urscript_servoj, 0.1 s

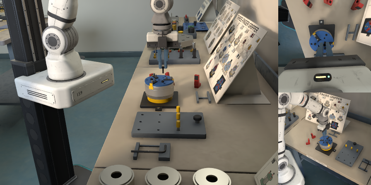R joints -17 15 122 0 42 -102, 461 124 139, 0 0 -100, 87 50 0, 9. Torso joints 524. Base. Camera 981 -771 468, -53 75 -39, 83 56 -5
servoj([-0.3023, 0.2670, 2.1335, -0.0054, 0.7410, -1.7828])
rq_move(234)
set_torso([0.524])
set_base([0.000, 0.000, 0.0000])

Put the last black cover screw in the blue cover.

servoj([-0.3195, 0.2834, 2.1452, 0.0068, 0.7149, -1.8970])
rq_move(255)
set_base([0.000, 0.000, -0.0001])
